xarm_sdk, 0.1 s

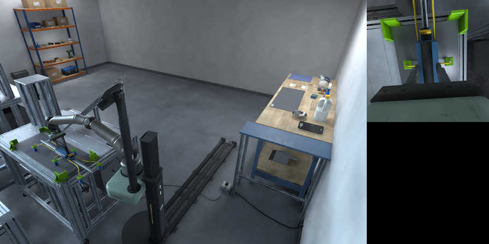R 704 -14 84, -22 6 -97, 23 97 1, 42. Base. Camera -723 1000 1144, 29 -81 -50, -94 -34 0
arm.set_servo_cartesian([703.8, -13.8, 84.1, 179.3, -12.9, 166.7])
arm.set_gripper_position(323)
base.move(0.0, 0.0, 0.0)

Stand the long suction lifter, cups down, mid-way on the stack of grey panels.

arm.set_servo_cartesian([703.4, -13.6, 82.1, 179.8, -10.9, 167.1])
base.move(-0.2, 0.0, 0.0)
